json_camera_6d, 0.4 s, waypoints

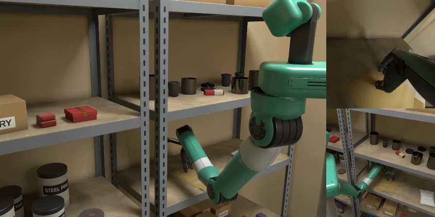R 133 319 1663, 0 97 24, 38 -22 90, 33, tips 21 31 153, 30 85 154, 5 85 154. Camera 723, 1 -97 -24
{"arm": {"position": [0.133, 0.319, 1.663], "rotation": [-0.923, -0.092, 0.373, 0.384, -0.221, 0.896], "gripper": 0.033, "thumb": [0.021, 0.031, 0.153], "index": [0.030, 0.085, 0.154], "middle": [0.005, 0.085, 0.154]}}

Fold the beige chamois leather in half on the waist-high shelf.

{"arm": {"position": [0.173, 0.331, 1.614], "rotation": [-0.937, -0.090, 0.338, 0.350, -0.236, 0.907], "gripper": 0.034, "thumb": [0.021, 0.031, 0.153], "index": [0.030, 0.085, 0.154], "middle": [0.005, 0.085, 0.154]}}
